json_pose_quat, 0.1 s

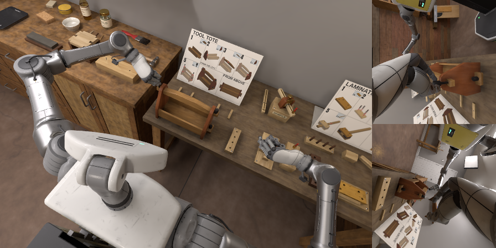R 534 -342 1095, 76 59 -27, -59 80 9, 18, tips 15 27 134, 16 74 135, 7 47 80, -11 43 71. L 592 201 1084, 52 -43 -73, 64 77 0, 5, tips 16 -35 135, 17 -64 135, 7 -48 72, -11 -45 64. Base. Camera -14 -158 1815, 52 16 -84, 43 -90 10
{"right": {"position": [0.534, -0.342, 1.095], "rotation": [0.560, -0.222, 0.766, 0.223], "gripper": 0.018, "thumb": [0.015, 0.027, 0.134], "index": [0.016, 0.074, 0.135], "middle": [0.007, 0.047, 0.080], "ring": [-0.011, 0.043, 0.071]}, "left": {"position": [0.592, 0.201, 1.084], "rotation": [0.344, 0.316, 0.875, -0.123], "gripper": 0.005, "thumb": [0.016, -0.035, 0.135], "index": [0.017, -0.064, 0.135], "middle": [0.007, -0.048, 0.072], "ring": [-0.011, -0.045, 0.064]}, "base": [0.000, 0.000, 0.000]}

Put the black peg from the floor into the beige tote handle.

{"right": {"thumb": [0.015, 0.026, 0.134]}, "left": {"position": [0.592, 0.201, 1.083], "gripper": 0.000, "thumb": [0.016, -0.041, 0.133], "index": [0.018, -0.059, 0.134], "middle": [0.007, -0.048, 0.071], "ring": [-0.011, -0.045, 0.063]}}
